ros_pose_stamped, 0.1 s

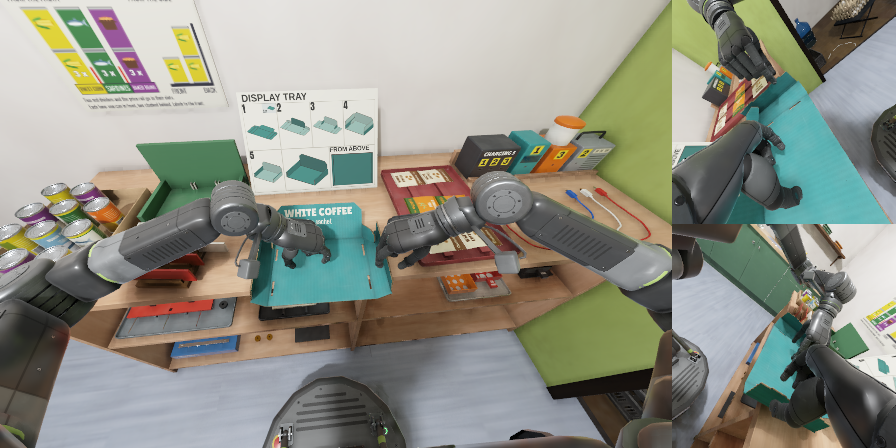R 349 -148 90, 6 14 -99, 5 99 14, 18, tips 15 23 124, 15 70 125, 7 43 74, -10 40 66, -21 39 59. L 397 29 44, 9 1 -100, -10 99 0, 39, tips 15 -9 124, 15 -84 125, 7 -43 74, -10 -40 66, -21 -39 60. Base. Head -5 44. Camera 109 -8 495, 67 -6 -74, -9 -100 1
right_pose: {position: {x: 0.3492, y: -0.1477, z: 0.0904}, orientation: {x: 0.028, y: 0.997, z: 0.071, w: 0.029}}
right_gripper: {position: 0.0180}
right_thumb: {thumb_x: 0.0153, thumb_y: 0.0234, thumb_z: 0.1244}
right_index: {index_x: 0.0153, index_y: 0.0696, index_z: 0.1254}
right_middle: {middle_x: 0.0065, middle_y: 0.0431, middle_z: 0.0742}
right_ring: {ring_x: -0.0098, ring_y: 0.0399, ring_z: 0.0663}
right_little: {little_x: -0.0213, little_y: 0.0385, little_z: 0.0592}
left_pose: {position: {x: 0.3975, y: 0.0289, z: 0.0445}, orientation: {x: -0.051, y: 0.998, z: 0.003, w: 0.044}}
left_gripper: {position: 0.0390}
left_thumb: {thumb_x: 0.0151, thumb_y: -0.0095, thumb_z: 0.1243}
left_index: {index_x: 0.0154, index_y: -0.0837, index_z: 0.1253}
left_middle: {middle_x: 0.0066, middle_y: -0.0432, middle_z: 0.0743}
left_ring: {ring_x: -0.0099, ring_y: -0.0402, ring_z: 0.0658}
left_little: {little_x: -0.0213, little_y: -0.0386, little_z: 0.0599}
base: {forward: 0.0000, left: 0.0000, turn_left: 0.000}
head: {pan: -0.086, tilt: 0.767}

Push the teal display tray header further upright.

right_pose: {position: {x: 0.3491, y: -0.1477, z: 0.0899}, orientation: {x: 0.028, y: 0.997, z: 0.071, w: 0.029}}
right_gripper: {position: 0.0179}
right_thumb: {thumb_x: 0.0152, thumb_y: 0.0235, thumb_z: 0.1244}
right_index: {index_x: 0.0152, index_y: 0.0695, index_z: 0.1254}
right_middle: {middle_x: 0.0065, middle_y: 0.0432, middle_z: 0.0744}
right_ring: {ring_x: -0.0099, ring_y: 0.0398, ring_z: 0.0662}
right_little: {little_x: -0.0206, little_y: 0.0387, little_z: 0.0588}
left_pose: {position: {x: 0.4051, y: 0.0319, z: 0.0565}, orientation: {x: -0.120, y: 0.992, z: 0.012, w: 0.031}}
left_gripper: {position: 0.0327}
left_thumb: {thumb_x: 0.0150, thumb_y: -0.0135, thumb_z: 0.1243}
left_index: {index_x: 0.0154, index_y: -0.0802, index_z: 0.1256}
left_middle: {middle_x: 0.0066, middle_y: -0.0432, middle_z: 0.0744}
left_ring: {ring_x: -0.0099, ring_y: -0.0402, ring_z: 0.0653}
left_little: {little_x: -0.0211, little_y: -0.0386, little_z: 0.0600}
base: {forward: 0.0000, left: -0.0001, turn_left: 0.000}
